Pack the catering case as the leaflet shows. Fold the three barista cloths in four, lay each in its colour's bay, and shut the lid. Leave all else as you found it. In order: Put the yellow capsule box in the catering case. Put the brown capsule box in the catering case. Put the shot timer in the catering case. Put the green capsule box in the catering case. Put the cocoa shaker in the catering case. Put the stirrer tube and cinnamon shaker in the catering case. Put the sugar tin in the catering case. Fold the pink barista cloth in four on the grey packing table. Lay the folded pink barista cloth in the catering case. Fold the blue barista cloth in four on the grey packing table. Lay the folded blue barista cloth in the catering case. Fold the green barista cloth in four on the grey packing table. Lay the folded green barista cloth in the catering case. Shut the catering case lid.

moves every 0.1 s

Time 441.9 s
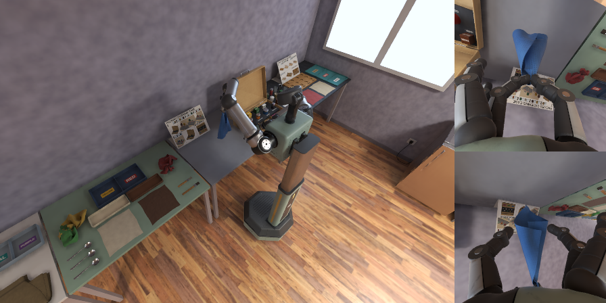C549 R542836596419557514483500401059t500461645i523602629m500537646r477603629e662778635 L494779604488599508444500417000t500508643i523423645m500496644r477423645e504698523

R496501500500498506500 L500497498
R494504502501497510500 L500495498
R493505503501496513500 L500494498
R492505504501495514500 L501494498
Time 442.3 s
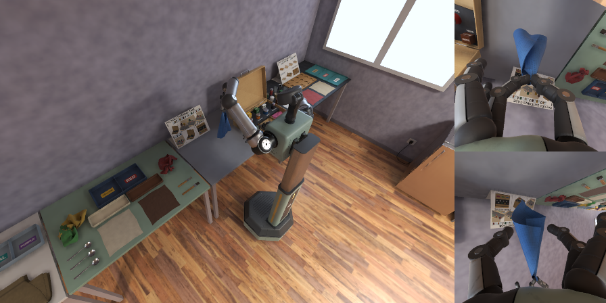C549 R539837597411544510488498401059t500461645i523602629m500537646r477603629e665782633 L494777604488599508443500417000t500508643i523423645m500496644r477423645e504697523

R492504504501495515500e500510495 L501495498
R492505504501495515500 L500495498
R492505504501495514500 L499495498
R491505504501495514500 L500495497
